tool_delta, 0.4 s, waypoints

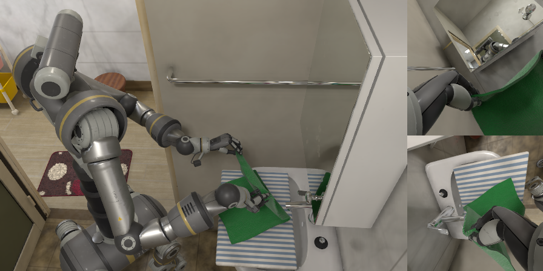R 159 1007 675, 81 18 55, -16 98 -9, 0, tips 11 35 104, 18 42 105, 3 44 106, -10 39 103, -23 40 92. L 79 1007 873, 77 64 -7, -64 75 -14, 0, tips 11 -34 105, 18 -41 105, 3 -42 106, -10 -39 103, -23 -40 92. Camera 2064, -4 72 69, 100 5 0

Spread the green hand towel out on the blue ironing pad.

R507453537506502499500t508539474i497475486m501486492r500500500l501500500 L487437508503503502500t509460473i497523487m501514492r500499500l500500500
